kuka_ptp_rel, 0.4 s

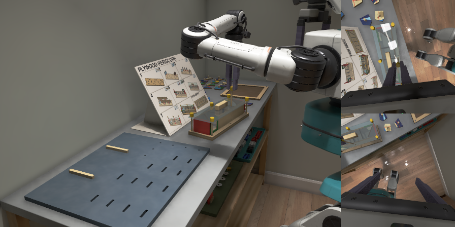R joints 112 40 -68 111 -59 115 -98, 336 -163 295, 0 0 -100, 0 -100 0, 128. L joints 102 35 -85 99 -78 100 0, 445 138 176, 0 0 -100, -92 -40 0, 15. Torso joints 255. Base. Camera -465 907 483, 83 -45 -34, -48 -88 -2

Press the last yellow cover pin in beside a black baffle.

L: PTP_REL {A1 -1.04, A2 -0.16, A3 -0.75, A4 0.21, A5 -0.87, A6 -0.73, A7 0.60}
L: GRIP(0.0)
